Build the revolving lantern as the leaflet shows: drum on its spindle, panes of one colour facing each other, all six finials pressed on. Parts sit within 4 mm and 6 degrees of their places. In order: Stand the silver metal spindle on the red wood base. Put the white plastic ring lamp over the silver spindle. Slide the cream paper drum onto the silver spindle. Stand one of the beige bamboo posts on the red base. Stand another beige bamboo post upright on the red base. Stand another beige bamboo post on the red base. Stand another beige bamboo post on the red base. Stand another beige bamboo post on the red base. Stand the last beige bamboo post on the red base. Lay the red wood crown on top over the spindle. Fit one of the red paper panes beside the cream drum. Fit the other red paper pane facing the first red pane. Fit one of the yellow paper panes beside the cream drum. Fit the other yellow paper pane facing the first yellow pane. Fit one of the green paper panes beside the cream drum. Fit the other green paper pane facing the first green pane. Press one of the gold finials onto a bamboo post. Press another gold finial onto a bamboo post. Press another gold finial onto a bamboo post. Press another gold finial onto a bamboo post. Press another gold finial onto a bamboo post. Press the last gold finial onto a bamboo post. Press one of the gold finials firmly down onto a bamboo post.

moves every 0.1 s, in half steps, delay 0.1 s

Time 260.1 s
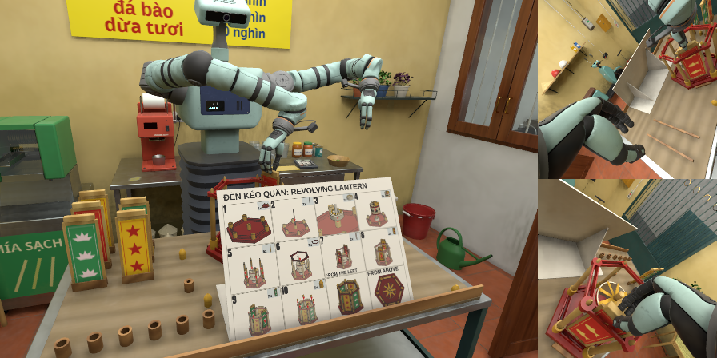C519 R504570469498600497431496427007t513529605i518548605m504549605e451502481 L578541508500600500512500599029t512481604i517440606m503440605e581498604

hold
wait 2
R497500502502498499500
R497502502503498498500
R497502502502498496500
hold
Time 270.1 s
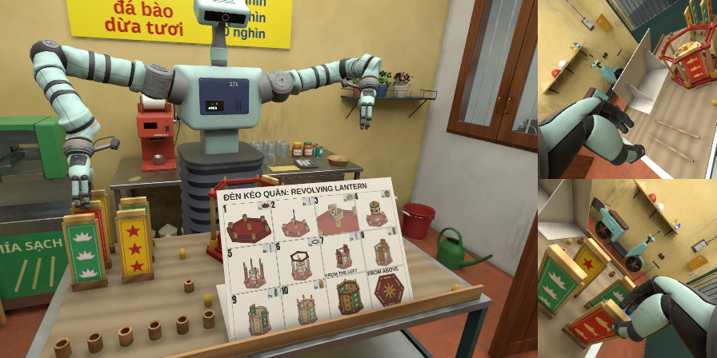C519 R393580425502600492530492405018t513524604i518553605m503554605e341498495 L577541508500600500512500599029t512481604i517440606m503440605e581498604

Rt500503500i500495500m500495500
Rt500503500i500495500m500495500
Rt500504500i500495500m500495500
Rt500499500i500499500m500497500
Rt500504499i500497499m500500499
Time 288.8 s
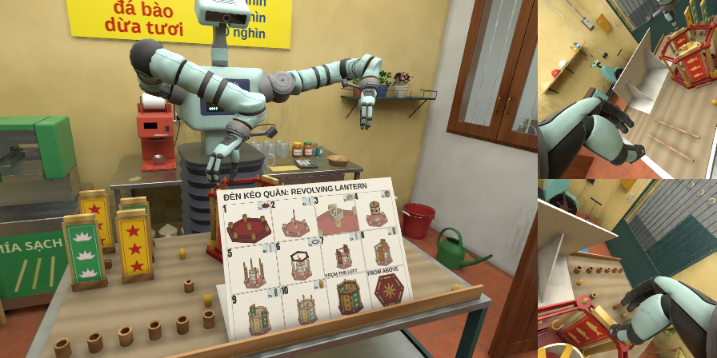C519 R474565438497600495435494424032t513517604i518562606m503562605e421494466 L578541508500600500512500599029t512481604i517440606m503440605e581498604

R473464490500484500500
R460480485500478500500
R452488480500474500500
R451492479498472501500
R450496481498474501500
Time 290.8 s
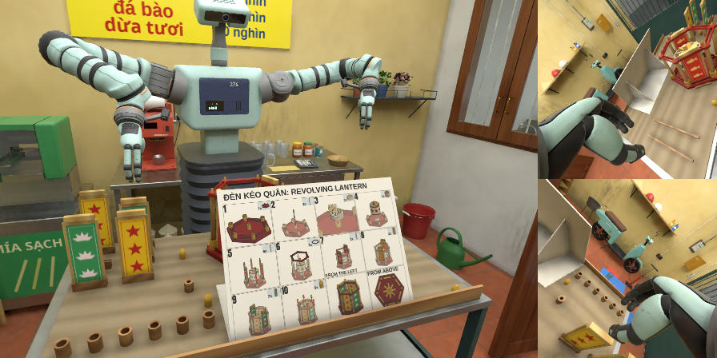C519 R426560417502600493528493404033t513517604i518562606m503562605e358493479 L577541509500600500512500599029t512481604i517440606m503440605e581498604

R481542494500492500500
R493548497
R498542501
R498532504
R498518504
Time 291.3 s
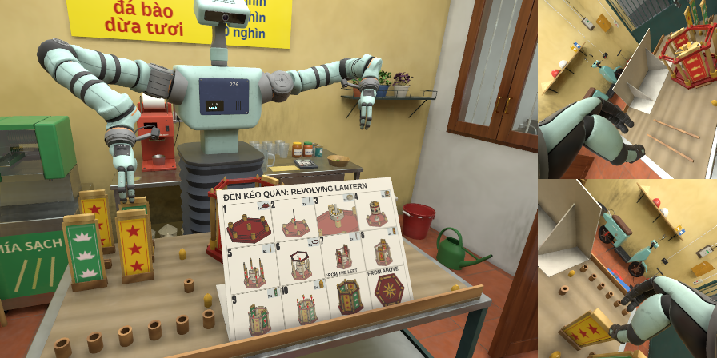C519 R424572416502600494532493405033t513517604i518562606m503562605e358499477 L578541508500600500512500599029t512481604i517440606m503440605e581498604

hold
hold
hold
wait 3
R501496502
hold
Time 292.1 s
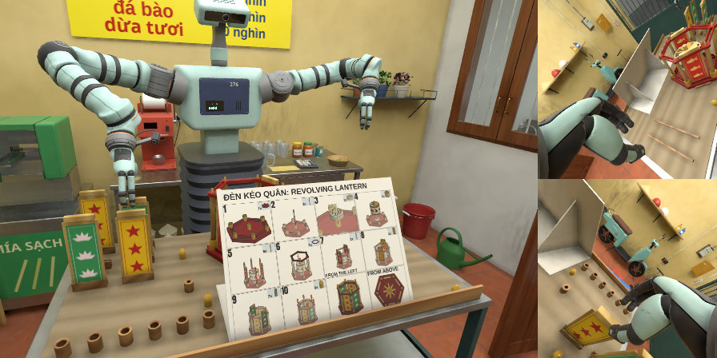C519 R424573416502600493532493405033t513517604i518562606m503562605e358499477 L578541508500600500512500599029t512481604i517440606m503440605e581498604

hold
R497498502i500499500m500499500
R497502502
R498506501t500501500i500498500m500498500
R498508501t500504500i500497500m500499500
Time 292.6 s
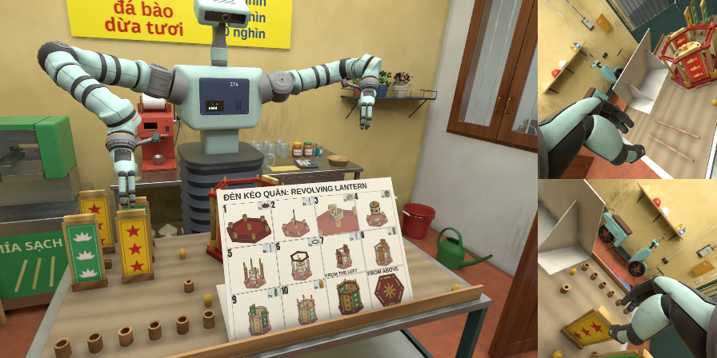C519 R424574416502600494532493405032t513517604i518561606m503561605e358500477 L578541508500600500512500599029t512481604i517440606m503440605e581498604

R497508502t500501500i500499500
R497510502
R497510502497500500500t500501500i500499500
R497508502t500505499i500496499m500499500
R498506504499502498500t500501500i500499500m501500500
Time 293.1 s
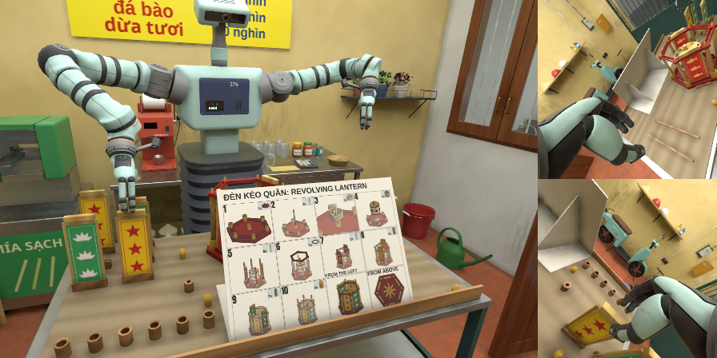C519 R424577416502600492532492405028t513520604i518559605m503561605e358501476 L578541508500600500512500599029t512481604i517440606m503440605e581498604

R498506504m500499500
R497508502m500499500
R498508501
R498504501m500499500
hold
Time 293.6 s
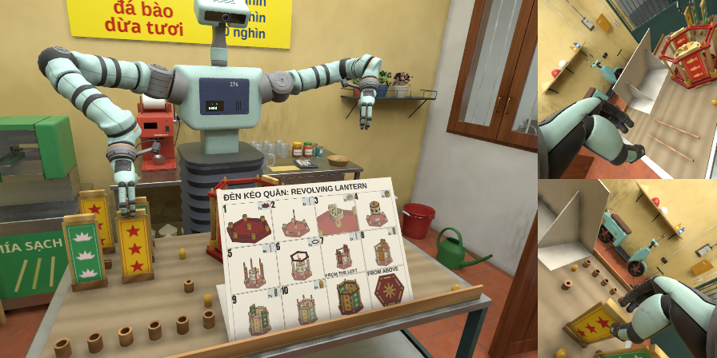C519 R423579416503600492531492405027t513520604i518559605m503559605e358503476 L578541508500600500512500599029t512481604i517440606m503440605e581498604

hold
Rt500501500i500498500
Rt500504500i500494500m500496500
hold
Rt500504500i500494500m500496500
Rt500504500i500494500m500496500
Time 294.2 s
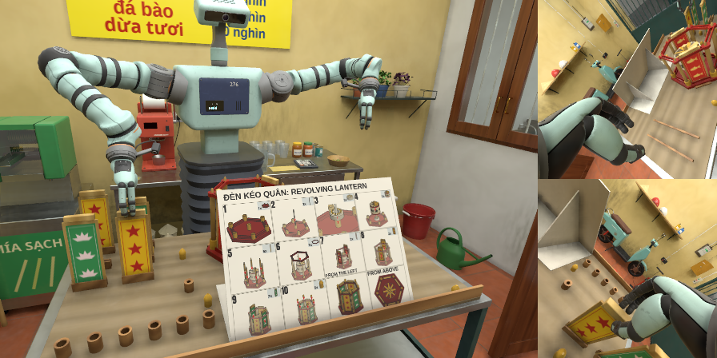C519 R423579416503600492531492405018t513523604i518553606m503555605e358503476 L578541508500600500512500599029t512481604i517440606m503440605e581498604

Ri500494500m500496500
Rt500503500i500494499m500495500
Rt500504500i500499499m500495500
Rt500504500m500495500
Rt500499500m500495500
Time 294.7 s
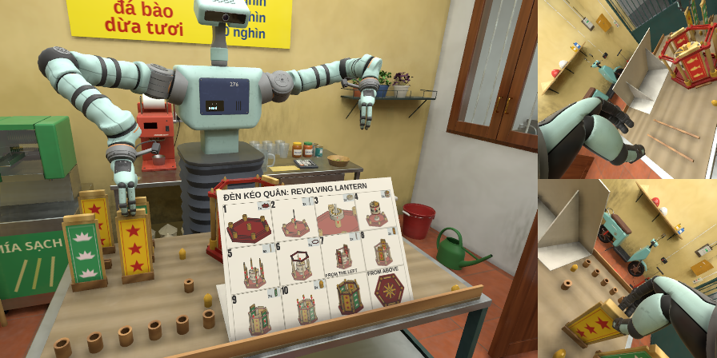C519 R423579416503600492531492405010t513527605i518550605m503550605e358503476 L578541508500600500512500599029t512481604i517440606m503440605e581498604

Rt500502499i499496499m500499499
Rt501506498i499493498m500499498
Rt501511497i499491498m500498498
Rm500497499
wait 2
Rm501496498
hold
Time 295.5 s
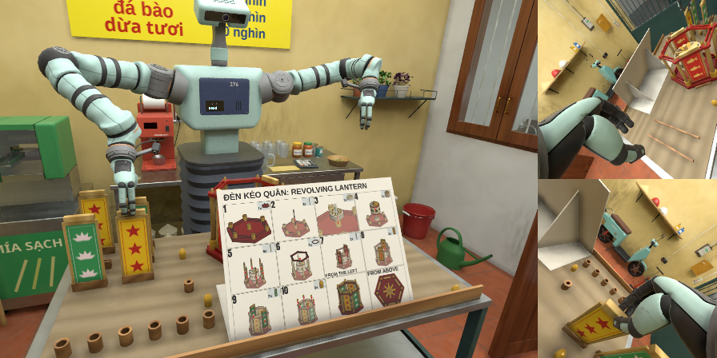C519 R423579416503600492531492405008t513528604i518548606m504549605e358503476 L578541508500600500512500599029t512481604i517440606m503440605e581498604

hold
R500486503
R500474503
R501460504501500502500
R503450505m500498500
R511440502t500504499i500497499
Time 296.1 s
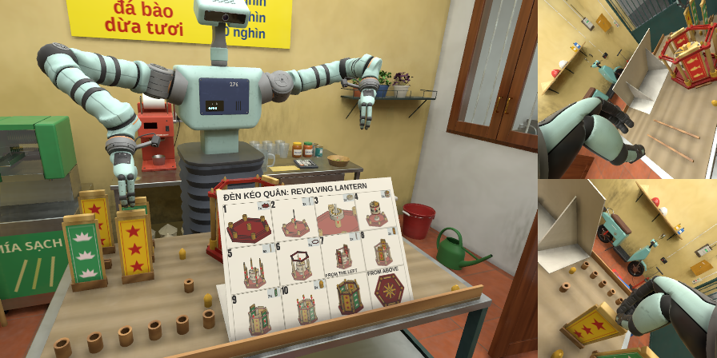C519 R424572416502600493531493405000t513535602i517543604m504546604e358499477 L577541508500600500512500599029t512481604i517440606m503440605e581498604

R498500501t500496502i500501501m499501502
Rt500499502i500498501m499497501
R496510501t500500502i500498501
Rt500503501m500496500
Rt500502500i500498499m500499500
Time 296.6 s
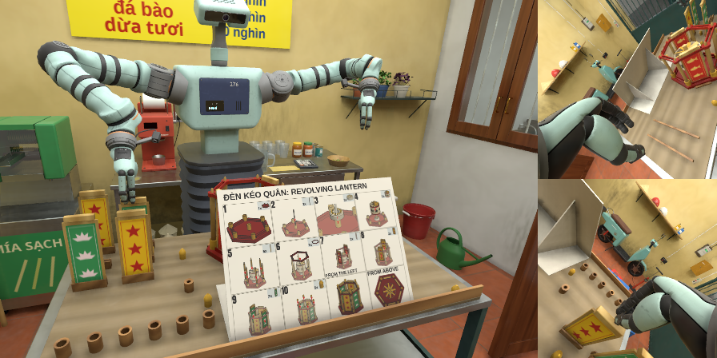C519 R424572416502600493531493405000t513533605i518543606m503543605e358499477 L578541508500600500512500599029t512481604i517440606m503440605e581498604

Rt500505498i500496498m501498499
Rt500502499i500499500m500502500
Rt500493500i500511502m500511501
Rt501484500i501519502m500519501
Rt501483500i500520500m500514500
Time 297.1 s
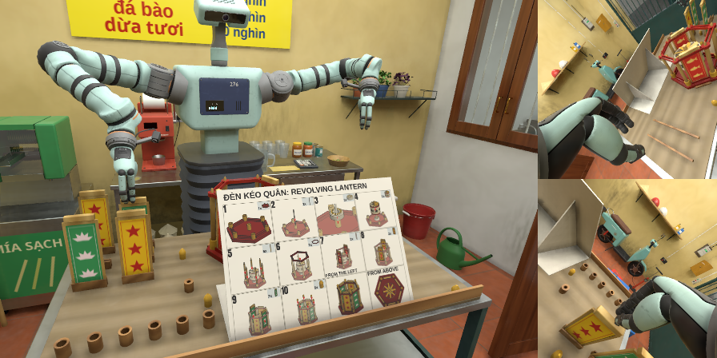C519 R424572416502600493531493405009t512528605i518548607m503551606e358499477 L578541509500600500512500599029t512481604i517440606m503440605e581498604

Ri500515499m500512500
Ri500508498
Ri500504499m500504500
hold
hold
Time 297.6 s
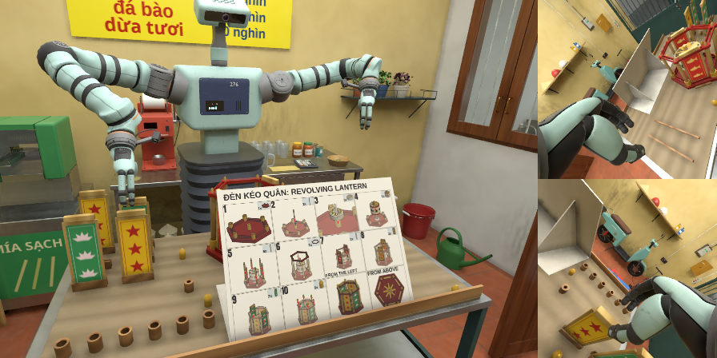C519 R424572416502600493531493405035t513515605i518563605m503563605e358499477 L578541508500600500512500599029t512481604i517440606m503440605e581498604

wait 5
R500500500
R499504498
R498506497502500499500
R498508497503500500500
R499508498
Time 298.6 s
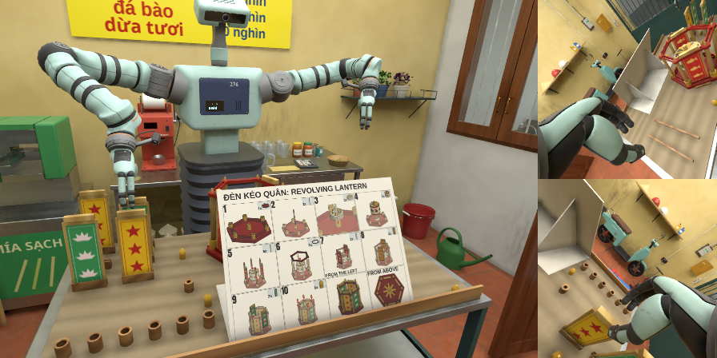C519 R424574415502600494531494405035t513515605i518563605m503563605e359500476 L578541508500600500512500599029t512481604i517440606m503440605e581498604

R500508500t500501500i500499500m500499500
R500508500
R500508500502500499500
R497506500
R497506500500500500500
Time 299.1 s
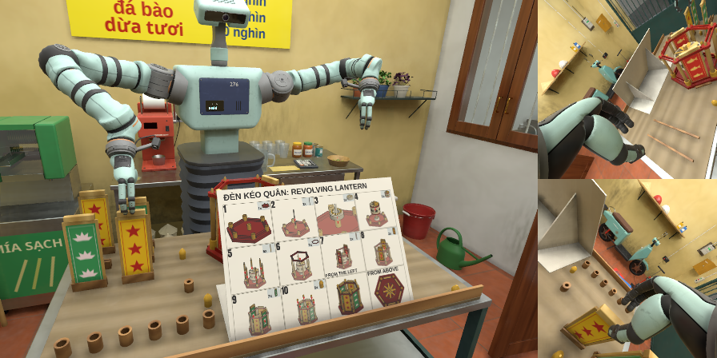C519 R424577414502600495531495405034t513516605i518563605m503562605e360502475 L578541508500600500512500599029t512481604i517440606m503440605e581498604

R498508501
R500508503
R501504502
hold
R498498501
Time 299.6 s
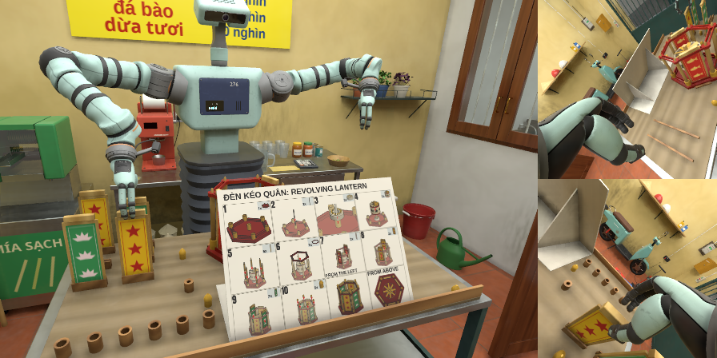C519 R424579414502600495531495405034t513516605i518563605m503562605e360503475 L578541508500600500512500599029t512481604i517440606m503440605e581498604

hold
Rt500502500i500499500m500498500
Rt500505500i500495500m500495500
Rt500506500m500495500
Rt500505500i500495500m500495500
Rt500505500i500495500m500495500
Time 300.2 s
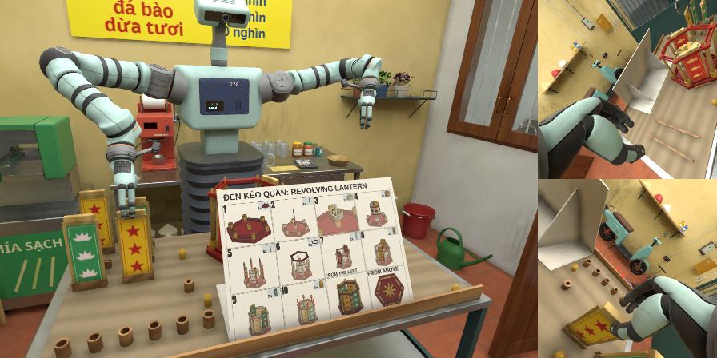C519 R424579414502600495531495405023t513522605i518558605m503557605e360503475 L578541508500600500512500599029t512481604i517440606m503440605e581498604

Rt500505500i500495500m500495500
Rt499505500i500495500m500495500
Rt499505500i500495500m500494500
Rt500505500i500495500m500494500
Rt500505500i500495500m500494500
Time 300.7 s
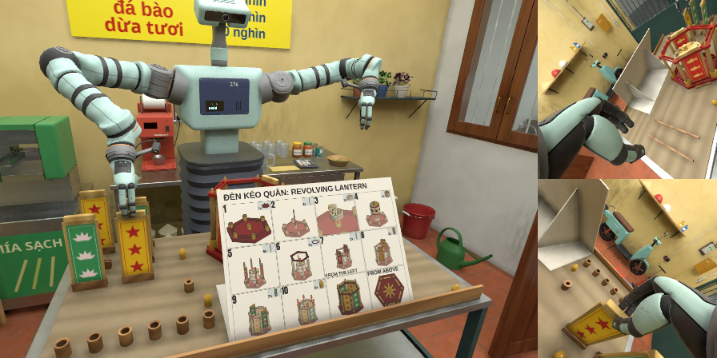C519 R424579414502600495531495405010t513528605i518551605m503550606e360503475 L578541508500600500512500599029t512481604i517440606m503440605e581498604

Rt500501499i500495500m500500499
Rt500505498i500499499m500498498
Rt501510497i500497498m500497498
Rt501514496i499495498m500495499
Ri499493498
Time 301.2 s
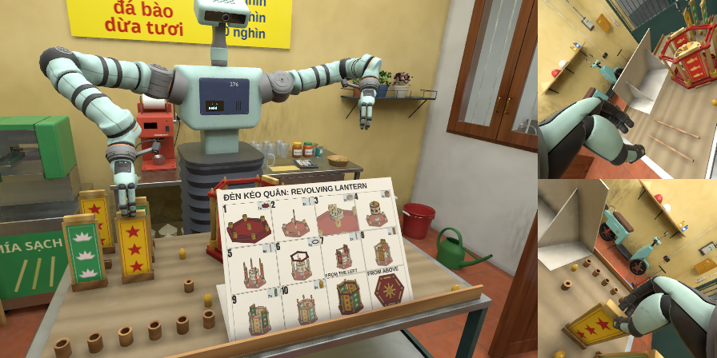C519 R424579414502600495531495405008t513529605i518549605m503549606e360503475 L578541508500600500512500599029t512481604i517440606m503440605e581498604

Rm501494498
Ri500493497
hold
R500492503
R501484504
R498472504
